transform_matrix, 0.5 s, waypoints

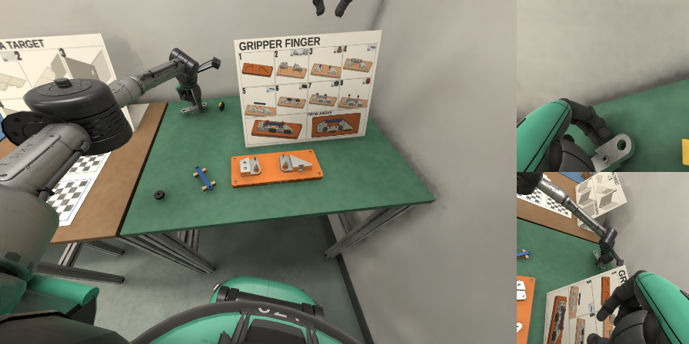R 568 -39 353, 0 0 -100, 26 97 0, 7, tips 16 31 125, 15 63 125, 6 43 74, -10 41 66, -21 39 59. L 738 382 20, 0 0 -100, -76 -65 0, 41, tips 15 -19 124, 24 -75 125, 6 -75 125, -10 -40 66, -21 -39 60. Base. Camera 140 14 421, 59 12 -80, 17 -99 -2
right matrix: -0.967 0.256 0.000 0.568 0.256 0.967 -0.001 -0.039 0.000 -0.001 -1.000 0.353; gripper: 0.007; thumb: 0.016 0.031 0.125; index: 0.015 0.063 0.125; middle: 0.006 0.043 0.074; ring: -0.010 0.041 0.066; little: -0.021 0.039 0.059
left matrix: 0.649 -0.761 -0.002 0.738 -0.761 -0.649 -0.005 0.382 0.003 0.005 -1.000 0.020; gripper: 0.041; thumb: 0.015 -0.019 0.124; index: 0.024 -0.075 0.125; middle: 0.006 -0.075 0.125; ring: -0.010 -0.040 0.066; little: -0.021 -0.039 0.060
base: 0.000 0.000 0.000

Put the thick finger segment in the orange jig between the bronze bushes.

right matrix: -0.967 0.256 0.000 0.568 0.256 0.967 0.000 -0.039 0.000 0.000 -1.000 0.353; ring: -0.010 0.041 0.065
left matrix: 0.649 -0.761 -0.001 0.739 -0.761 -0.649 -0.005 0.382 0.003 0.004 -1.000 0.021; gripper: 0.011; thumb: 0.017 -0.041 0.120; index: 0.023 -0.062 0.124; middle: 0.006 -0.062 0.123; ring: -0.010 -0.040 0.063; little: -0.021 -0.039 0.058
